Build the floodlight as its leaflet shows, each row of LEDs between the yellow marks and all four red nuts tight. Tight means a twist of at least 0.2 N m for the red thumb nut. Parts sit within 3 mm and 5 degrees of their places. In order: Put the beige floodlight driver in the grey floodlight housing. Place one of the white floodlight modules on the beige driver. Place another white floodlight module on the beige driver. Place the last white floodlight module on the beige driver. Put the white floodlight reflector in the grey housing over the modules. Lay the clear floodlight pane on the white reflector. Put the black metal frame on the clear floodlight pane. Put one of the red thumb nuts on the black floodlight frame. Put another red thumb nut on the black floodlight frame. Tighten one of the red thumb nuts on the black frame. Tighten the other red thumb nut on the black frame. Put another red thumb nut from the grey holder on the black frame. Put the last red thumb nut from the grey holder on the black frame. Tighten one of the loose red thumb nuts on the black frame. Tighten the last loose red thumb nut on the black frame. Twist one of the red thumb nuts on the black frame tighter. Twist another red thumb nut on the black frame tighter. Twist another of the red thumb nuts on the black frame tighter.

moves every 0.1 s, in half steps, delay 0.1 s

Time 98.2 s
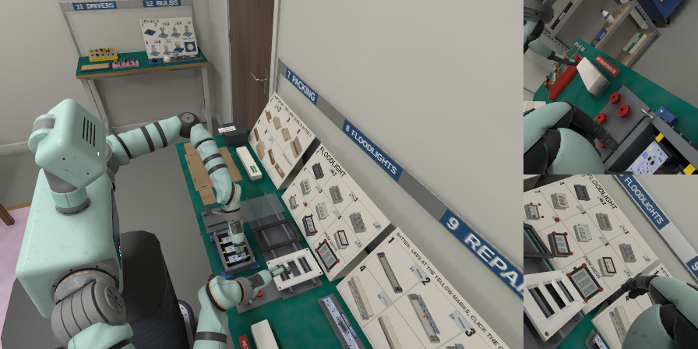C542 R509699354533594513578466552081t513474593i518604594m503608593e470675263 L485709394505600499462503592016t513480604i513440606m505464561e436631471

R481506514494498515500t500497499i500503499m500500501e518502520 L476474568498468495500e451450538
L475482570499468493500e447482545
Ri500503498 L475486570499466493500
L477486571499464493500
L477488571499466493500
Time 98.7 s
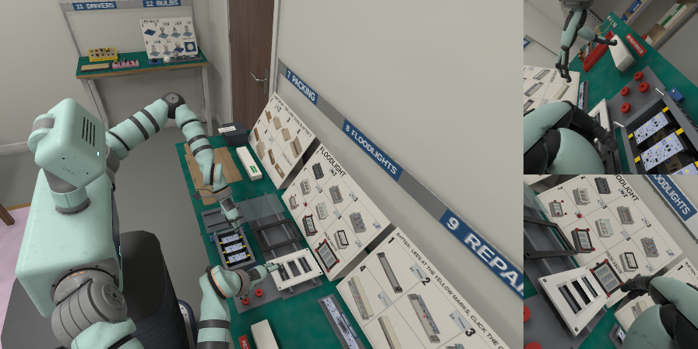C542 R506701356524597509580475554081t513472592i518607593m503607594e472675266 L480703413512599499435508576017t513481604i513440606m505464562e419627485

L477488571499466493500
L477486571500466494500
L477486571500466494500
L477486571499466493500
L478486569499466491500
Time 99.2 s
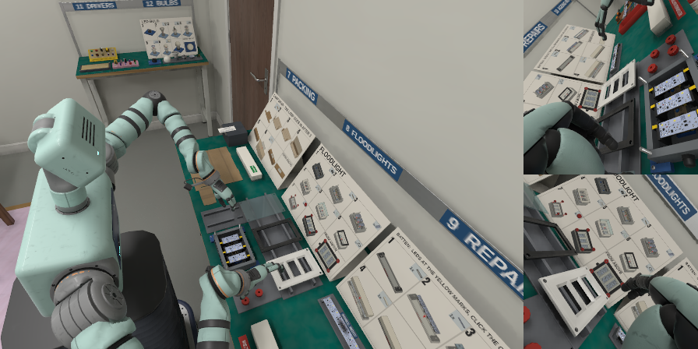C542 R506701357524597510580475554081t513472592i518607592m503607594e472675266 L474700434519598504415514550017t513481604i513440606m505464562e398631495

L478488569499464491500
L480488570499466491500
L482486564501470487500
L487484557501472483500
L491484548499476476500
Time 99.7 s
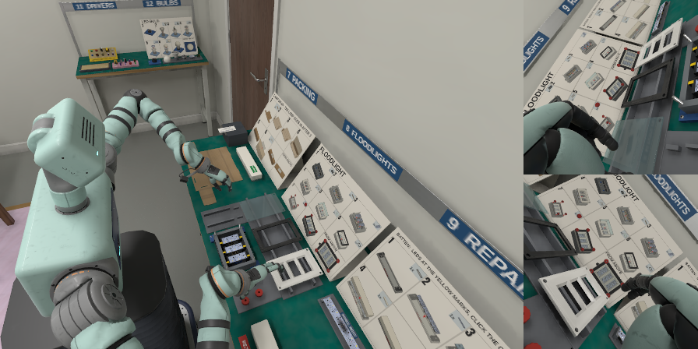C542 R506701357524597510580475554081t513472592i518607592m503607594e472675266 L470696453527596510405525521017t513481604i513440606m505464562e381632498

L496484542502482470500
L498486536502484468500e471510503
L499486534502484468500e480512500
L499486534502482468500
L499486534503482467500
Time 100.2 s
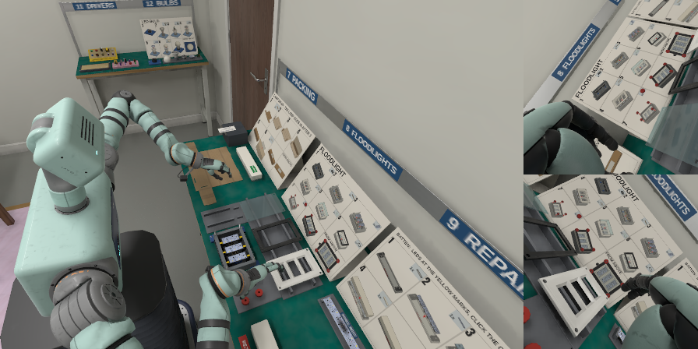C542 R506701357524597509580475554081t513472592i518607592m503607594e472676266 L470692465550585517414550505017t513481604i513440606m505464562e373635498

L498484536503484467500
L499486534502484468500
L498486530501486472500
L499488523501488477500
L499494513
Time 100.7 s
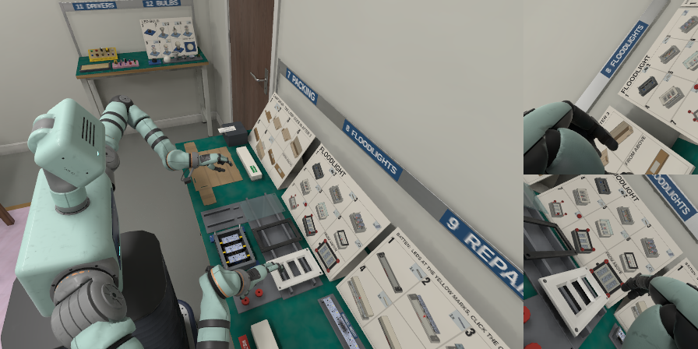C542 R506701357524597509580475554081t513472592i518607592m503607594e472676266 L470688475569567526432573494017t513481604i513440606m505464562e370640498

L499498502502498496500
hold
L498496499
hold
hold
R501498498
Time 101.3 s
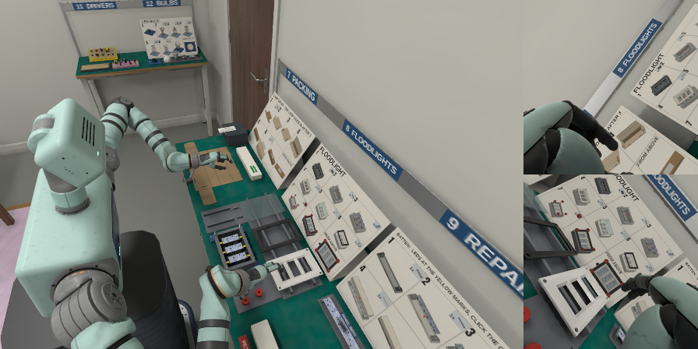C542 R506701357524597509580475554081t513472592i518607592m503607594e472676266 L471688476571565528434575493017t513481604i513440606m505464562e370641499

R501500498
hold
hold
hold
R507498505497490501500
R515500515496476500500
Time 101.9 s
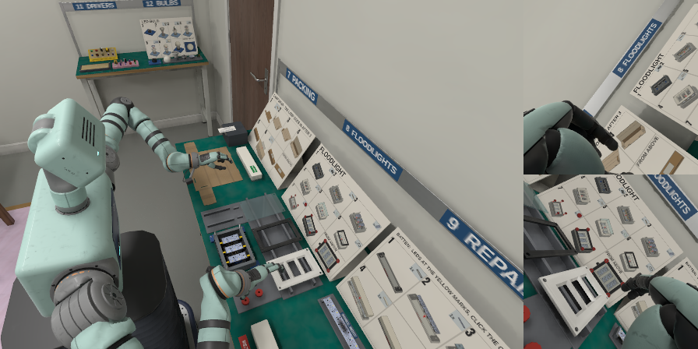C542 R506702357524597509579475556081t513472592i518607592m503607594e472675266 L471688476571565528434575493017t513481604i513440606m505464562e370641499

R522502520496468500500
R526502522495466502500
R526500522493466501500
R525500523493464501500
R525500523495464502500t500503501i500498501m500499500
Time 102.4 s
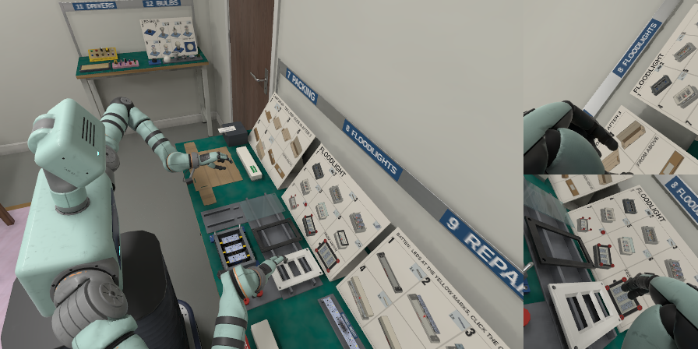C542 R513703363519598510559481579081t513472592i518607592m503607594e477669268 L471688476571565528434575493017t513481604i513440606m505464562e370641499

R523500523495464502500t500501500i500499501m500499501
R523500523496464500500t500504502i500498502m500498501
R525502523496466500500t500500501i500500501m500499501
R525502523493466501500t500503502i500498502m500499501
R525500523493464501500t500499499i500500499
